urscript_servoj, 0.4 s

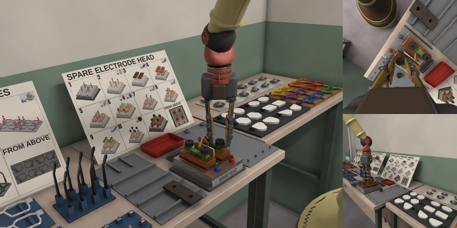R joints -6 16 35 93 -1 36 -149, 571 54 924, -1 -1 -100, 42 91 -1, 32. Torso joints 259. Base. Camera -192 401 1342, 89 -25 -38, -29 -96 -5
servoj([-0.1005, 0.2830, 0.6083, 1.6182, -0.0102, 0.6347, -2.5957])
rq_move(193)
set_torso([0.259])
set_base([0.000, 0.000, 0.0000])

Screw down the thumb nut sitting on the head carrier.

servoj([-0.0979, 0.2822, 0.6078, 1.6188, -0.0005, 0.6353, -2.7669])
rq_move(226)
set_base([0.000, 0.000, 0.0001])
